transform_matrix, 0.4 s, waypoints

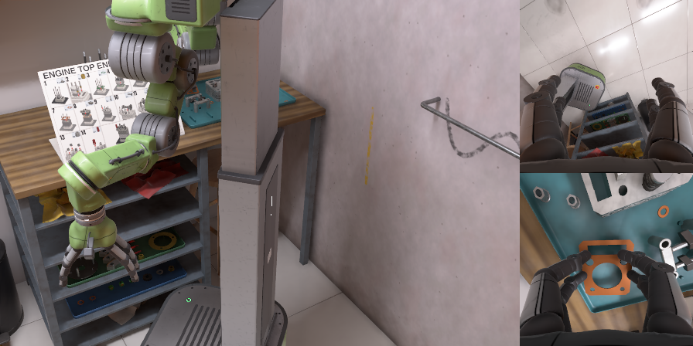R 323 -678 842, -8 -4 -100, -48 88 0, 37, tips 18 -29 145, 18 24 145, -18 41 147, -18 -40 147. L 96 467 925, 0 0 -100, 93 37 0, 126, tips 18 74 147, 18 -74 147, -18 -74 147, -18 74 147. Base. Camera -445 1278 1782, 20 -82 -54, -97 -25 2
right matrix: -0.872 -0.482 -0.082 0.323 -0.480 0.876 -0.041 -0.678 0.091 0.004 -0.996 0.842; gripper: 0.037; thumb: 0.018 -0.029 0.145; index: 0.018 0.024 0.145; middle: -0.018 0.041 0.147; ring: -0.018 -0.040 0.147
left matrix: -0.372 0.928 0.002 0.096 0.928 0.372 0.000 0.467 0.000 0.002 -1.000 0.925; gripper: 0.126; thumb: 0.018 0.074 0.147; index: 0.018 -0.074 0.147; middle: -0.018 -0.074 0.147; ring: -0.018 0.074 0.147
base: 0.000 0.000 0.000

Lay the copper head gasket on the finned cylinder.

right matrix: -0.765 -0.638 -0.083 0.409 -0.639 0.769 -0.023 -0.627 0.078 0.036 -0.996 0.942; gripper: 0.036; thumb: 0.019 -0.029 0.146; index: 0.018 0.024 0.144; middle: -0.018 0.026 0.145; ring: -0.018 -0.025 0.145
left matrix: -0.372 0.928 0.004 0.096 0.928 0.372 0.000 0.468 -0.001 0.003 -1.000 0.925
